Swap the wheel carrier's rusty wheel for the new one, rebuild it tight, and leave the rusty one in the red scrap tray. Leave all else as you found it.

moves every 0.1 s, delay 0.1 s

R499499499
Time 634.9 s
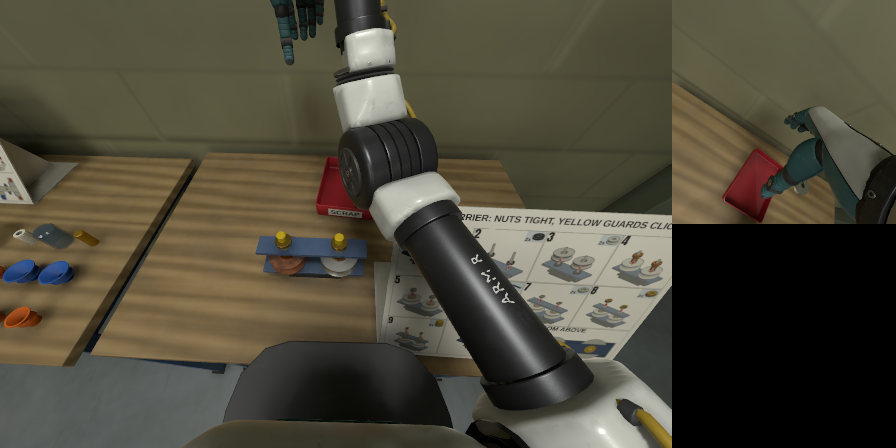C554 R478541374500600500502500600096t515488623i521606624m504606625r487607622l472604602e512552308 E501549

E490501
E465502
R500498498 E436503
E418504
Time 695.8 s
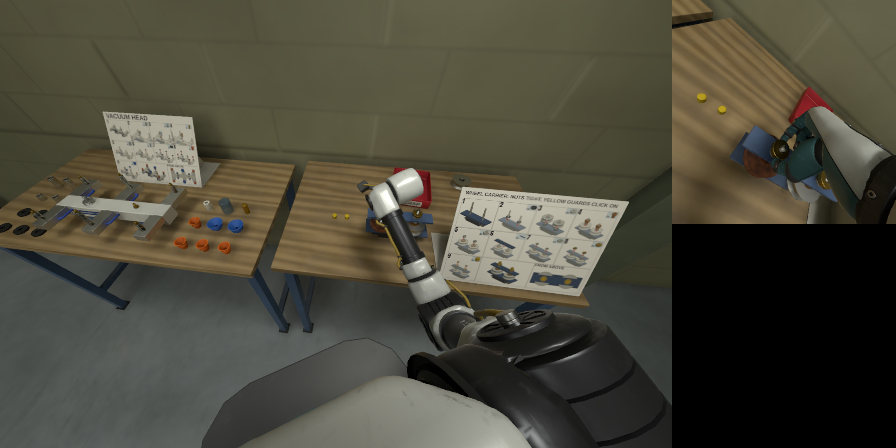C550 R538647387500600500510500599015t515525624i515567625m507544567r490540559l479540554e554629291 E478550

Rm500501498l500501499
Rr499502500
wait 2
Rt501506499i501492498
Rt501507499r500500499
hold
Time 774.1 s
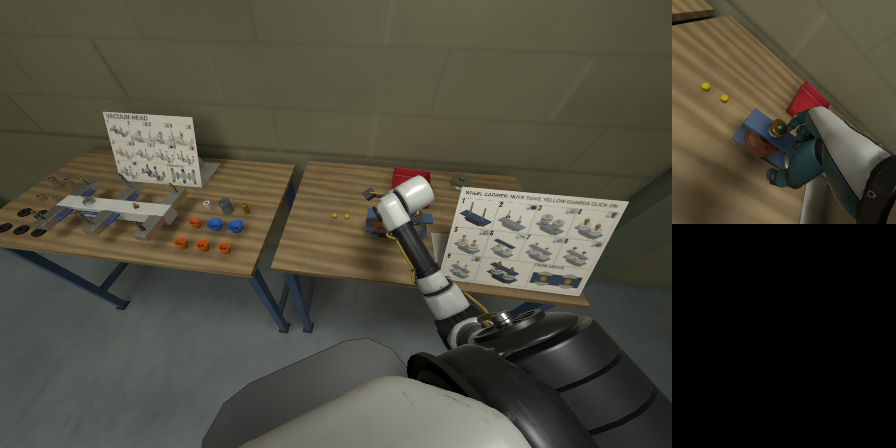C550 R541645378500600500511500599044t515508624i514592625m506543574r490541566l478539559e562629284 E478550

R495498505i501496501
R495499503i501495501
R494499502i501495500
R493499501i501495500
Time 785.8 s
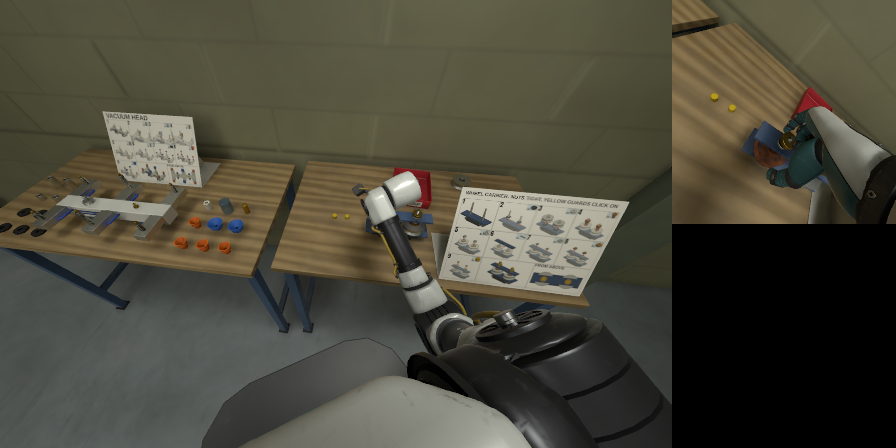C550 R534644380499600500511500599043t515508624i516589626m506543574r490541566l478539559e552631287 E478550

R497499488i499493500
R500499488i498494500
R503498489i498497500
R505498490i498500500
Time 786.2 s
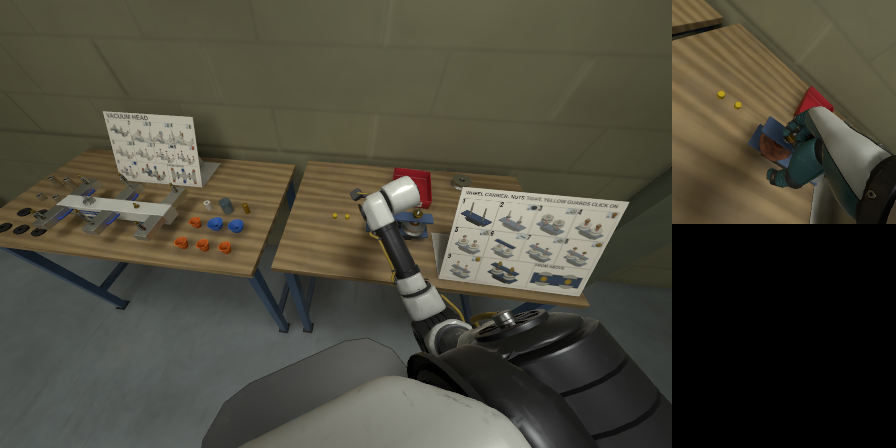C550 R533644376499600500510500599039t515508624i516581626m506543574r490541566l478539559e551632284 E478550

R507498491
R508499493i499504499
R509498496i499505499
R509498499
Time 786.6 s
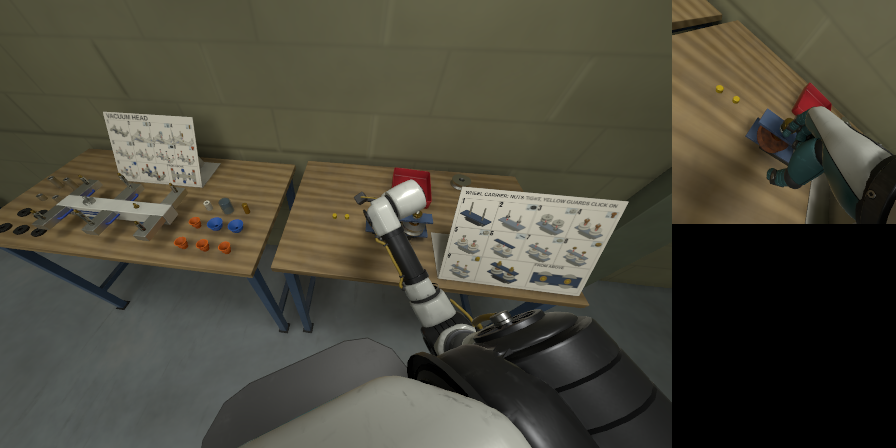C550 R535644373500600500511500599039t515509624i514581625m506543574r490541566l478539559e556632281 E478550

R509498502i500505500
R508498505i500506500
R507498508i501507500
R505499510i501507500
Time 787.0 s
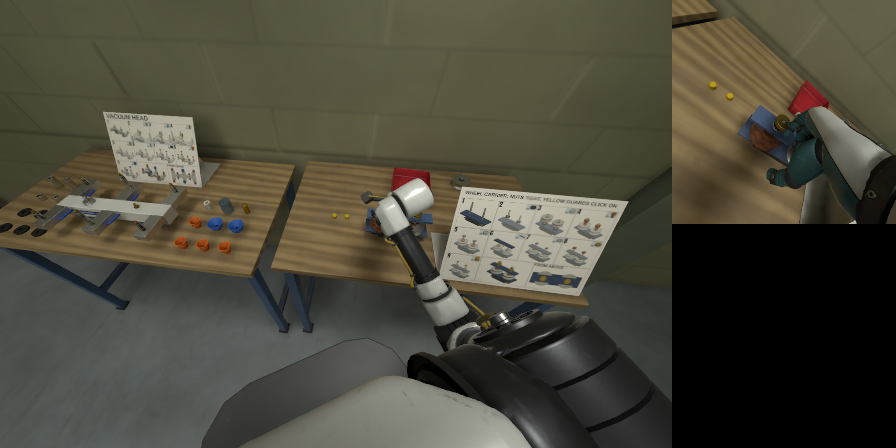C550 R539644374500600500511500599039t515508624i514582625m506543574r490541566l478539559e562630282 E478550

R502499511i501507500
R498499511
R495499511
R493498509i502500501
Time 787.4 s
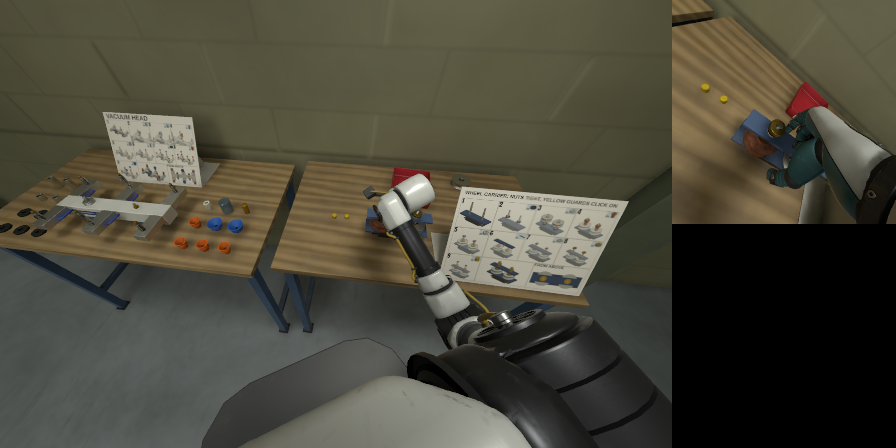C550 R541644378500600500511500599043t515508624i514590625m506543574r490541566l478539559e562629284 E478550

R492498507i502498501
R490498504i501497501
R489499501i500496500
R489499499i500496500
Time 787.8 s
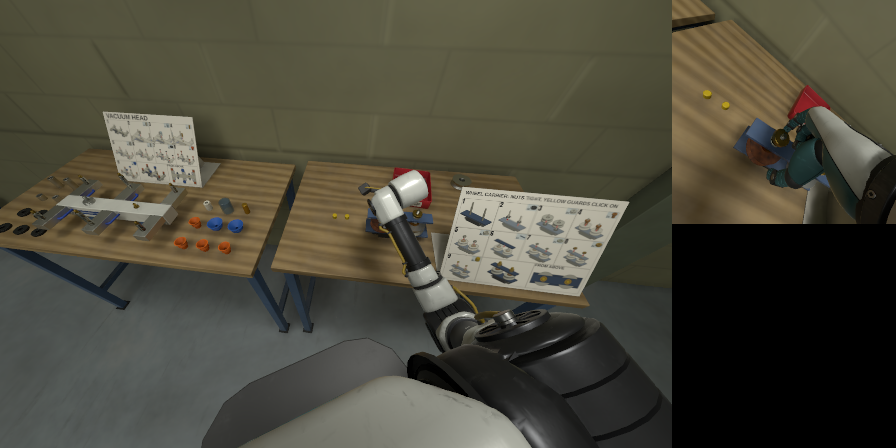C550 R538644381499600500511500599043t515508624i516590626m506543574r490541566l478539559e557629287 E478550

R489499496i500495500
R490499494i500494500
R492499491
R495499489i499493500
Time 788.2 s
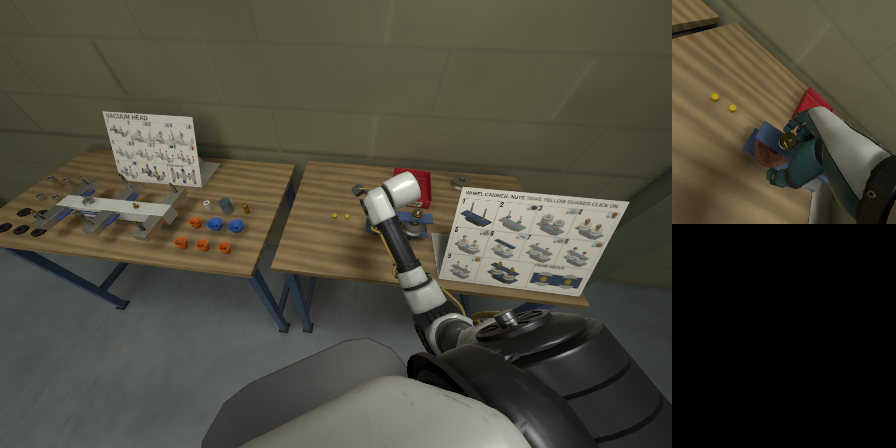C550 R534644380499600500511500599042t515508624i516588625m506543574r490541566l478539559e552631287 E478550

R498499488
R501499488i498496500
R503498489
R506499489i498499500
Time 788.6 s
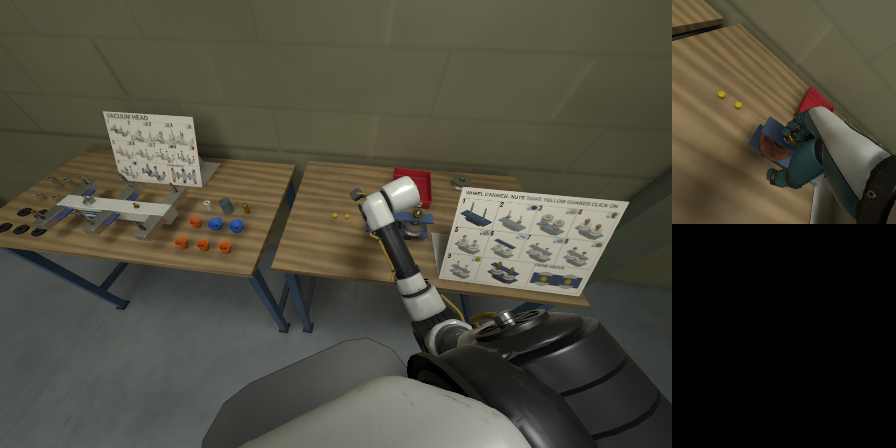C550 R533644376499600500510500599039t515508624i516581626m506543574r490541566l478539559e551632284 E478550

R509499492i498502499
R510499494i499504499
R509498497i499505500
R509498499i499507500
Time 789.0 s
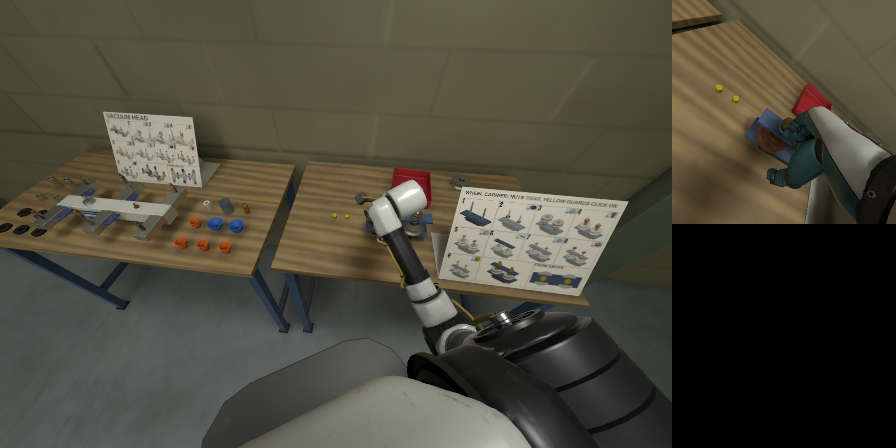C550 R536644373500600500510500599038t515509624i515580625m506543574r490541566l478539559e556632281 E478550

R508499502i499507500
R508499505i500507500
R506499507i500508500
R505499510
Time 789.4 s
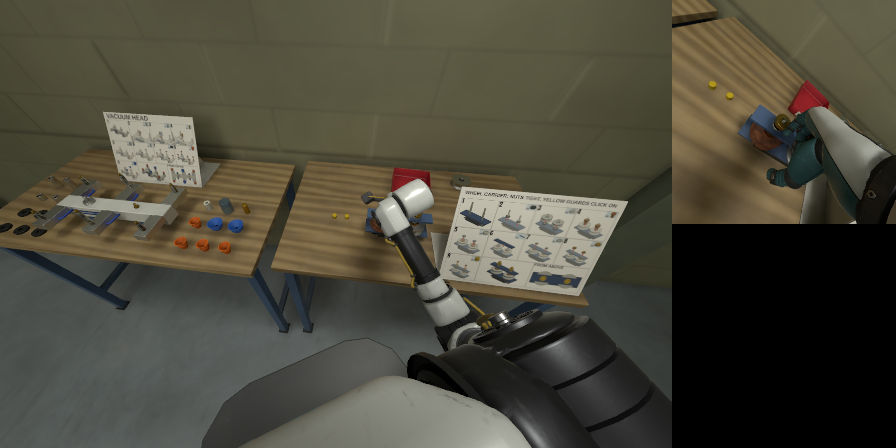C550 R540644374500600500511500599040t515509624i514583625m506543574r490541566l478539559e562630282 E478550

R502498511i501506500
R498498511
R495498510i502501500
R493499509i502499500
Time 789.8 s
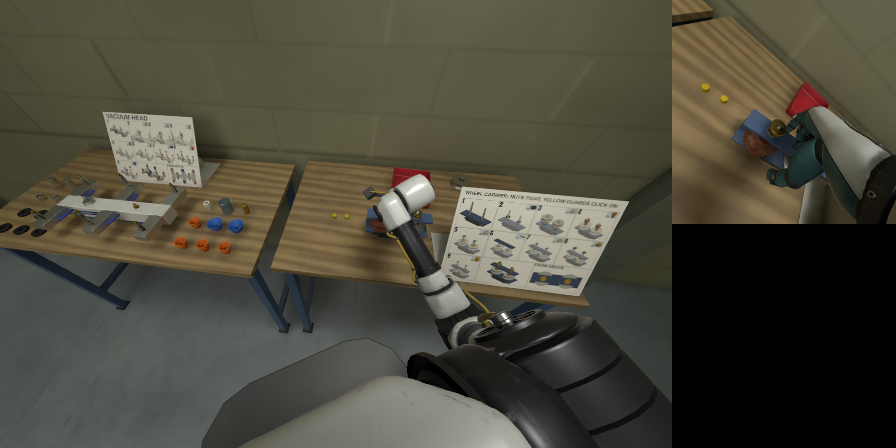C550 R541644378500600500511500599044t515508624i514590625m506543574r490541566l478539559e563629284 E478550

R492499507i502497500
R490498504i501496500
R491498502i500495500
Ri500495501
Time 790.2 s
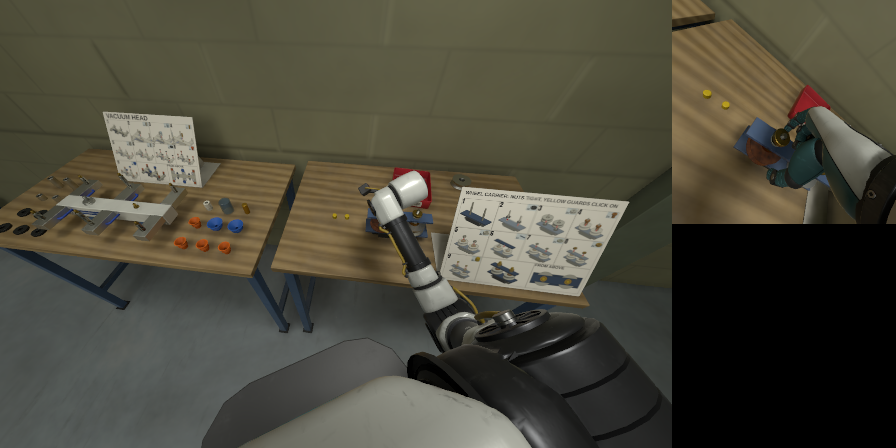C550 R538644381499600500511500599043t515508624i516590625m506543574r490541566l478539559e557630287 E478550

Ri500494501
Ri500494501
Ri500493500
Ri500493500
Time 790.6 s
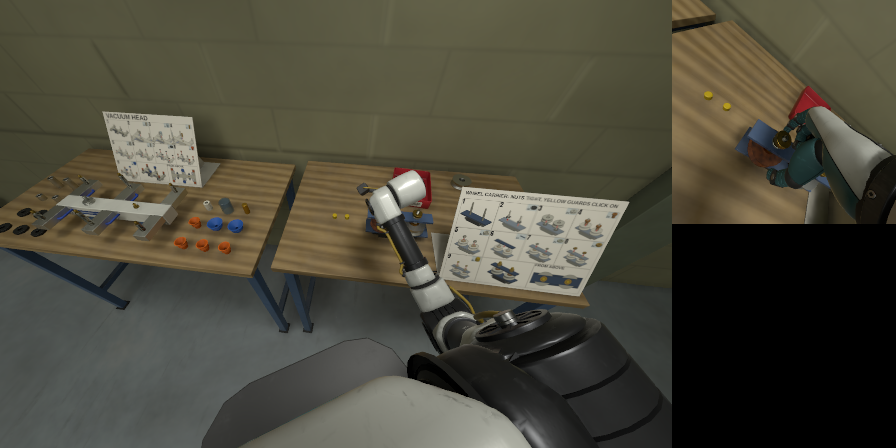C550 R537644381500600500511500599043t515508624i515589626m506543574r490541566l478539559e556630287 E478550

R497499497i500492500
R494498496
R493498495i500491500
R493498494
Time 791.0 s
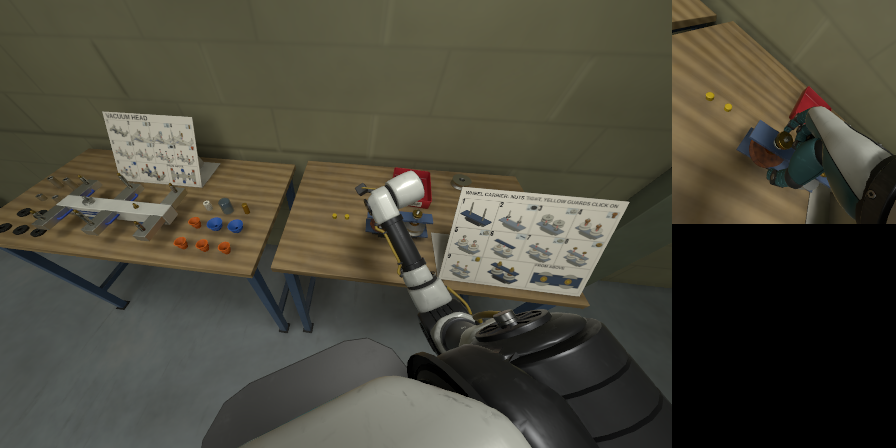C550 R536644381500600500511500599043t515508624i515589625m506543574r490541566l478539559e554630287 E478550

R494498493i500490500
R496498492i500490500
R498499492i500491500
R499500492
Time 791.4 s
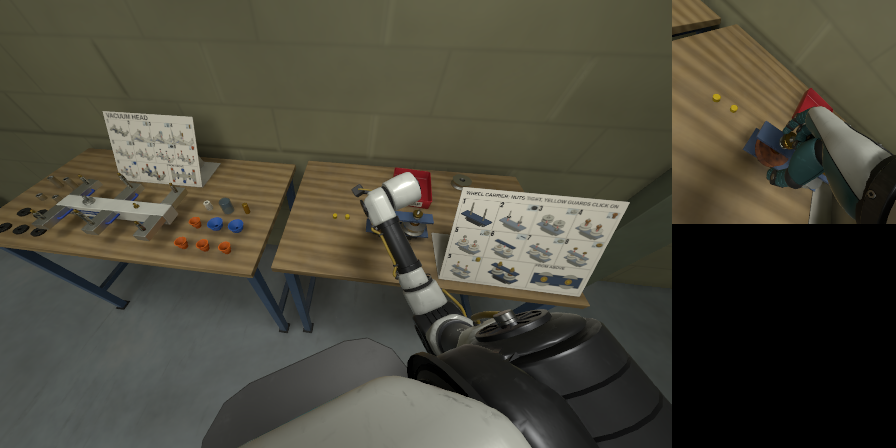C550 R534644379499600501510500599041t515508624i516584626m506543574r490541566l478539559e552631286 E478550

R500500492i498495499
R501499493
R502499493i497500500
R504499493i497502500
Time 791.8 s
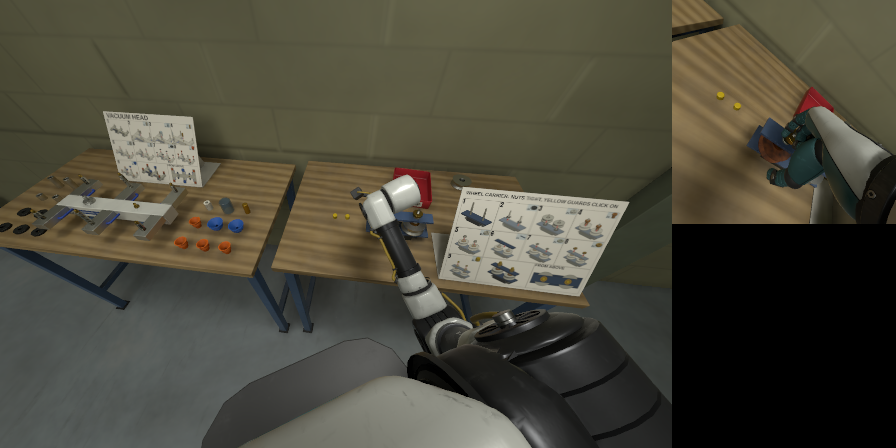C550 R533644377499600500510500600037t515508624i517578625m506543574r490541566l478539559e552632284 E478550

R505499493i497505500
R505499494i497508500
R505499496i497510500
R505499497i498512500
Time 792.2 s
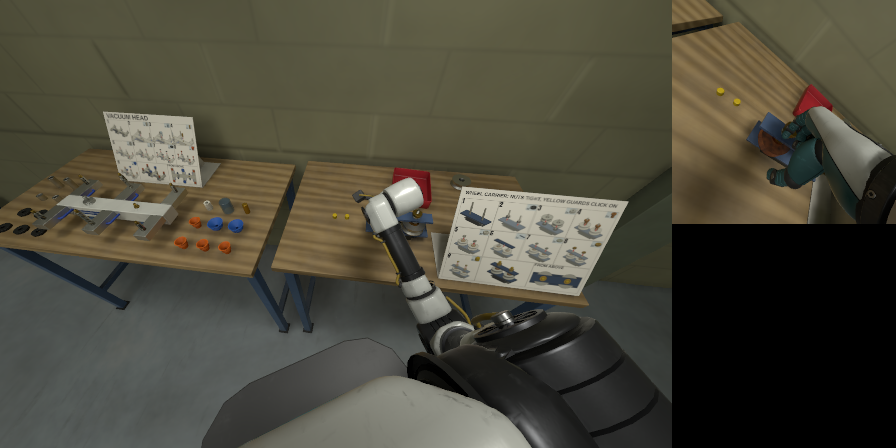C550 R534644375499600500510500599036t515509624i515576625m506543574r490541566l478539559e554632283 E478550

R505499498i498513500
R506499499i498514500
R506499500i499514499
R506499501i499514499
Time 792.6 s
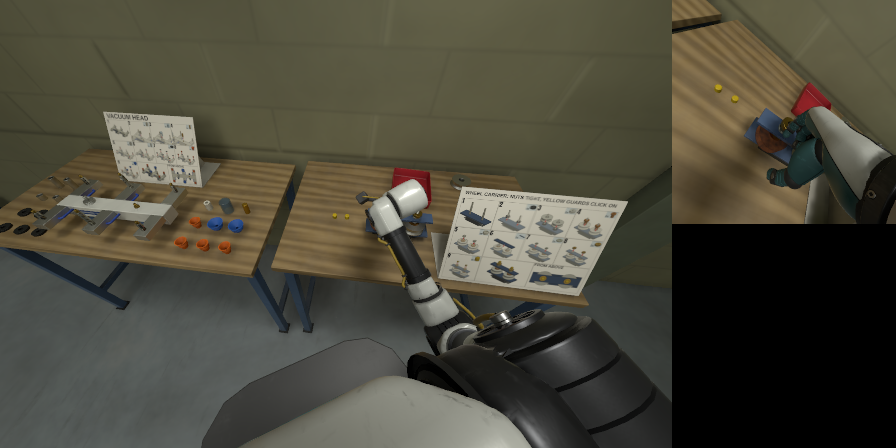C550 R537644374499600500510500599038t515509624i514580626m506543574r490541566l478539559e557632282 E478550

R505499503i500515499
R504498504i500515499
R503498506i501515499
R502499507i502515498
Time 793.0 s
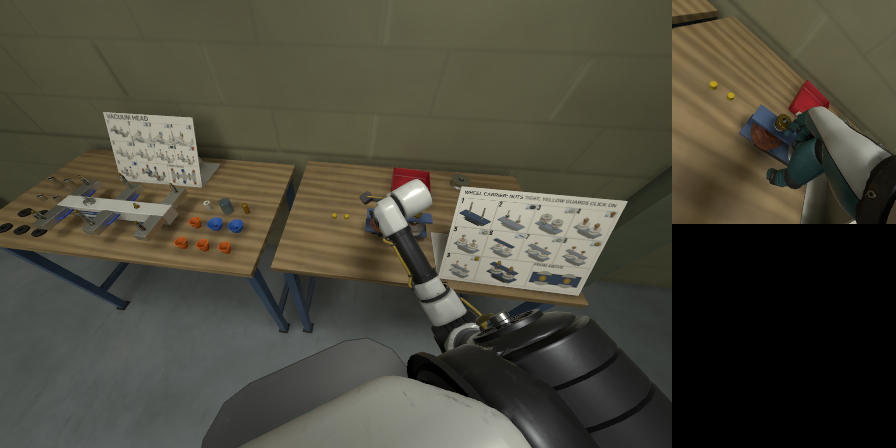C550 R539644374500600500511500599040t515508624i513584626m506543574r490541566l478539559e560631282 E478550

R501499508
R500498507i503508499
R498498507i504502500
R498498506i504497501
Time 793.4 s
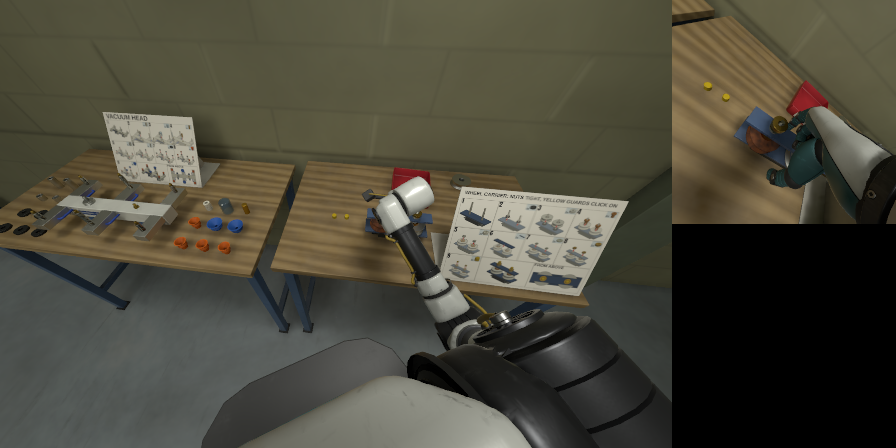C550 R540644376500600500511500599047t515508624i513597624m506543574r490541566l478539559e562630283 E478550

R498498505i503494501
R498498504i501491502
R497498504i500490501
R496499504i500490501
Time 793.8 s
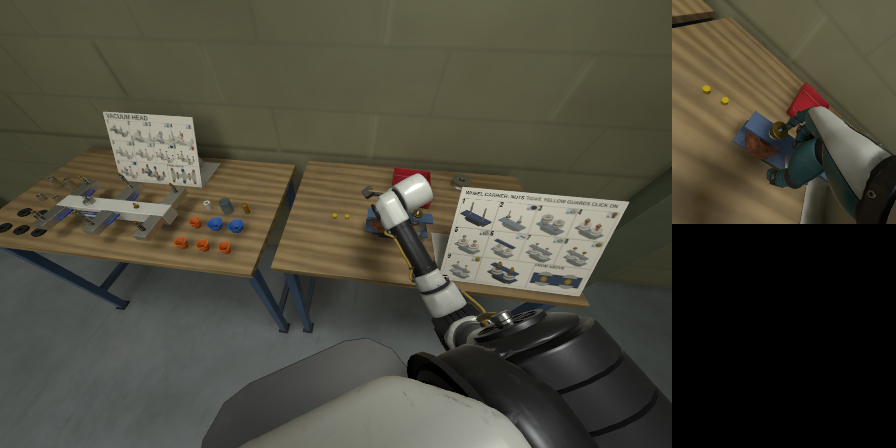C550 R540644379500600500511500599045t515508624i516594625m506543574r490541566l478539559e561629285 E478550

R494499503i500490501
R493498502i501491501
R493498501i501491501
R493498500i501490500
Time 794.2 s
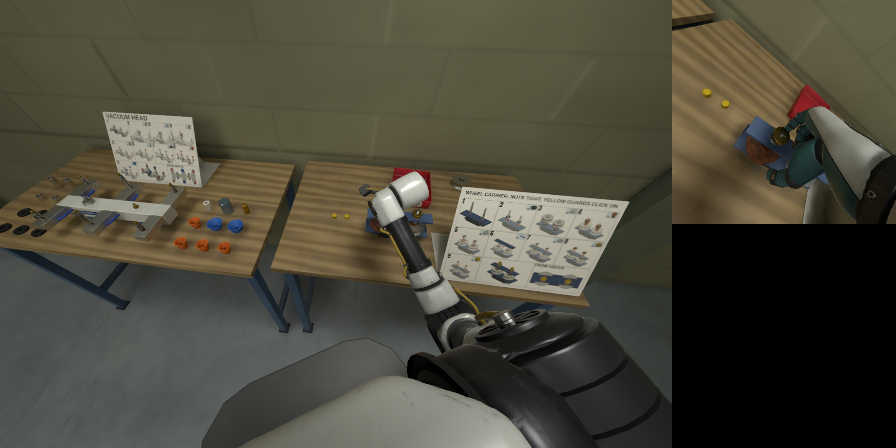C550 R538644380500600500511500599043t515508624i515590625m506543574r490541566l478539559e558630286 E478550

R493499498i501490500
R493499497i501490500
R494498496i500489500
R495498495
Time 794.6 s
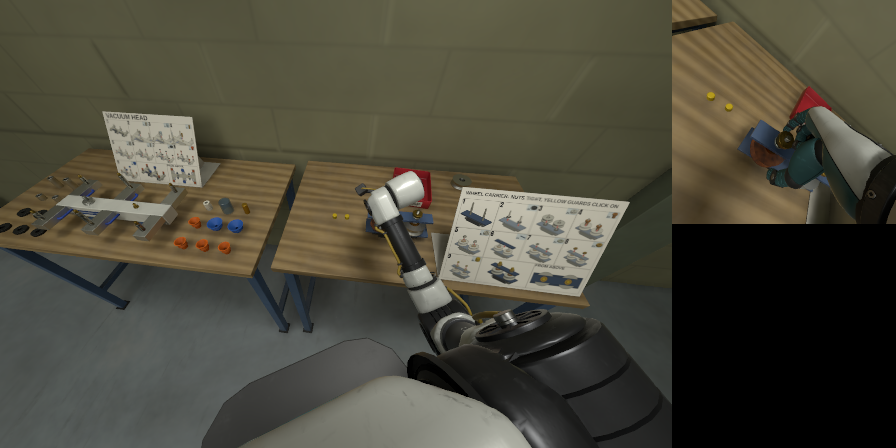C550 R536644381499600500511500599042t515508624i516588625m506543574r490541566l478539559e554630286 E478550

R496498494i499489500
R496499493
R497499493
R498499492
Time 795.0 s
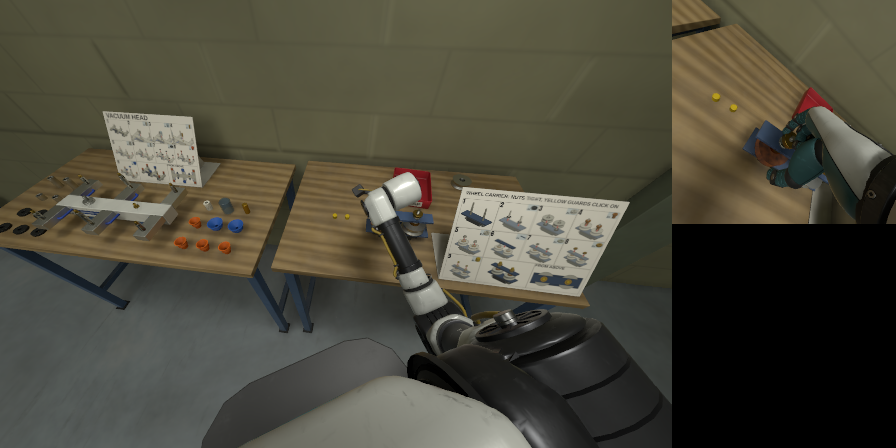C550 R534644380499600500510500599040t515508624i516584626m506543574r490541566l478539559e552631286 E478550

R500499491i498493499
R501499491
R503499491
R504499493i497501500
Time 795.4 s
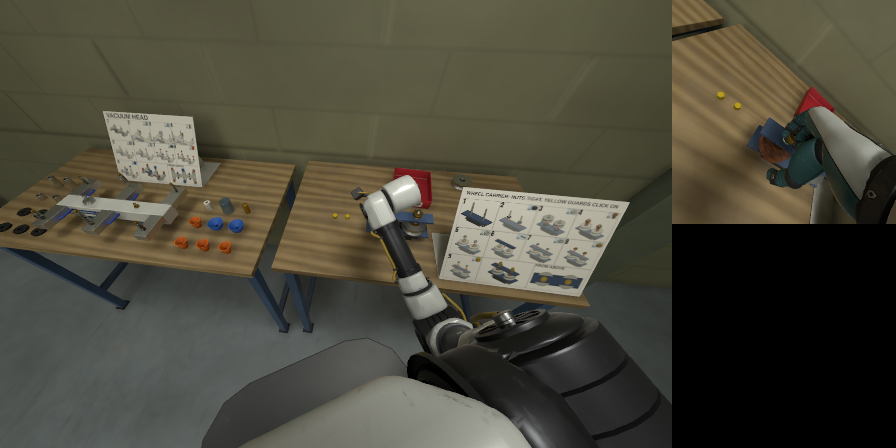C550 R533644377499600500510500600036t515508624i516576625m506543574r490541566l478539559e552632284 E478550

R504499494i497505500
R503498495i498508501
R504498496i498510500
R505499496i499510500
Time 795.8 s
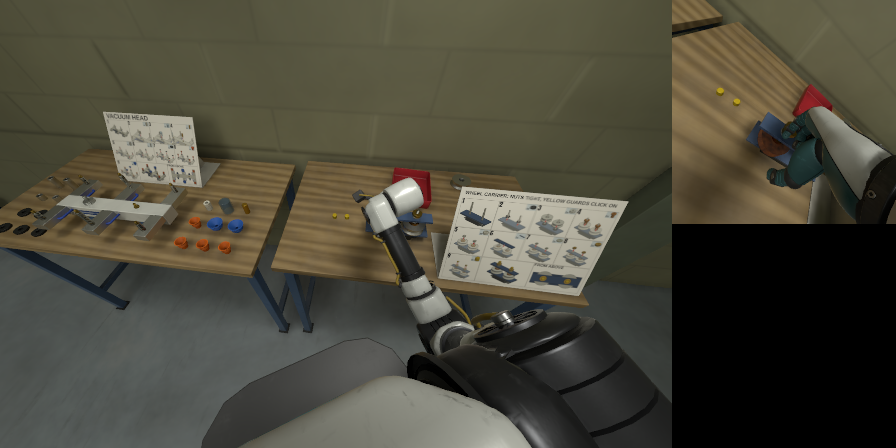C550 R534644375499600500510500599037t515509624i514577625m506543574r490541566l478539559e554632283 E478550

R505499497i499511500
R506499498i499512500
R506499499i499512499
R506499501i499512499
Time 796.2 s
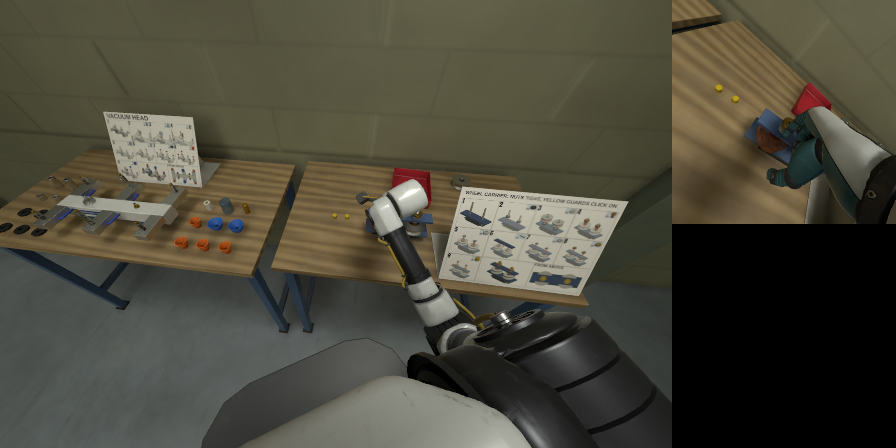C550 R536644374499600500510500599038t515509624i515580626m506543574r490541566l478539559e557632282 E478550

R506499503i499513499
R505498504i500514499
R504499506i500515499
R503499507
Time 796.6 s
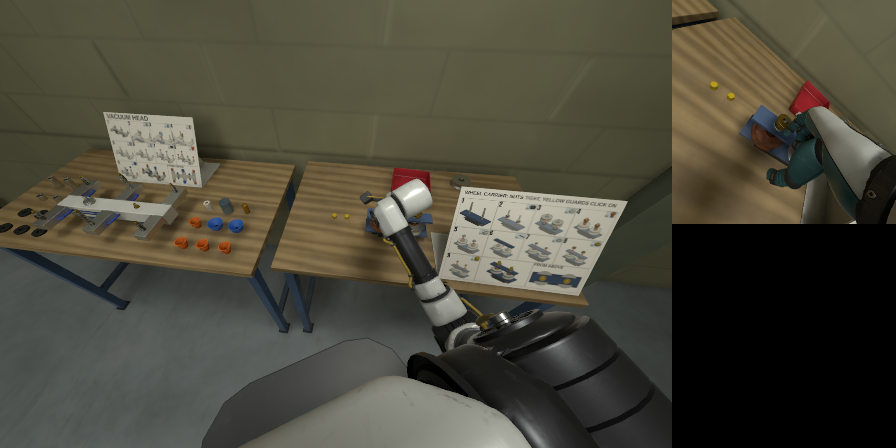C550 R539644374500600500511500599039t515508624i514582625m506543574r490541566l478539559e561631282 E478550

R501499508i501514499
R500498508i502510499
R498498507i503505500
R497498506i504499500
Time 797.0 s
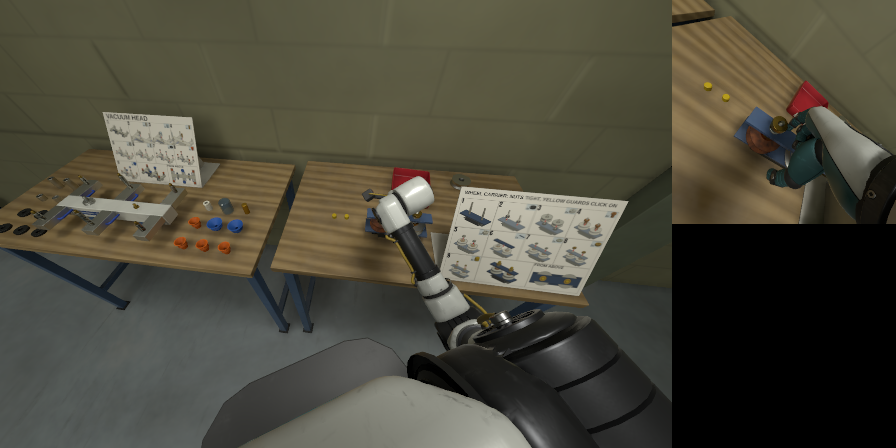C550 R540644376500600500511500599047t515508624i513596624m506543574r490541566l478539559e562630283 E478550

R497499504i503495501
R498498504i502493501
R497498504i501491501
R496498504i500490501
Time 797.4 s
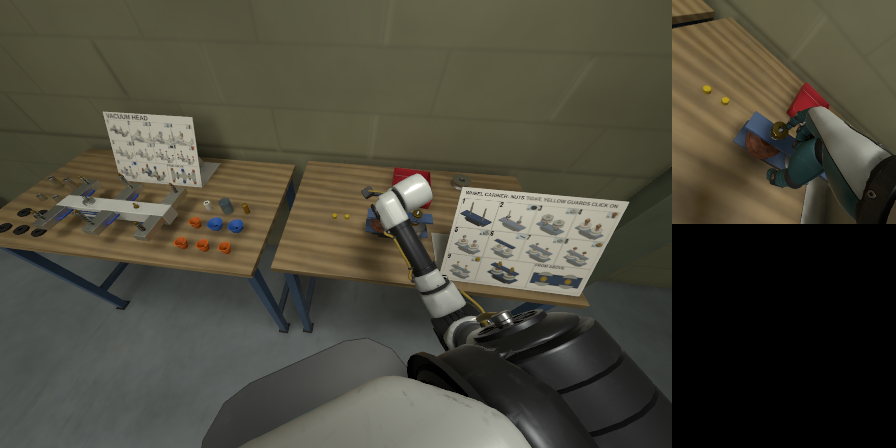C550 R540644378500600500511500599046t515508624i516594625m506543574r490541566l478539559e561629285 E478550

R495499503i500490501
R494499502i500490501
R493498501i501490501
R493498500i501490501
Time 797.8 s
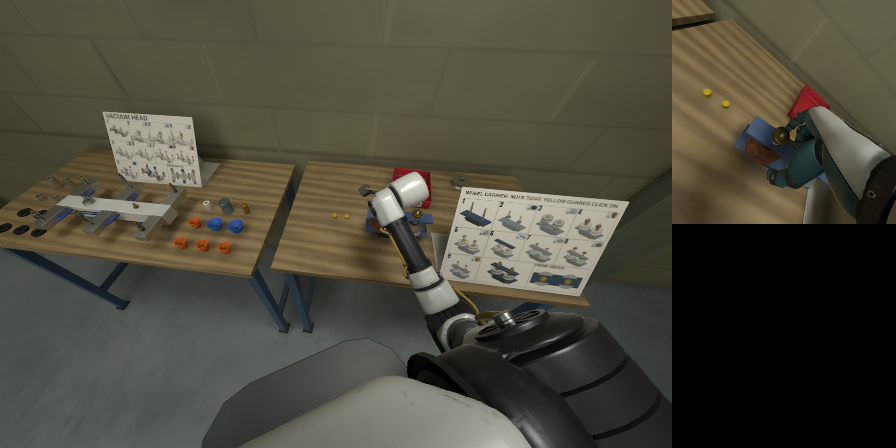C550 R538644380500600500511500599043t515508624i515590625m506543574r490541566l478539559e558630286 E478550

R495499499i501490500
Ri501489500
hold
Ri500489500
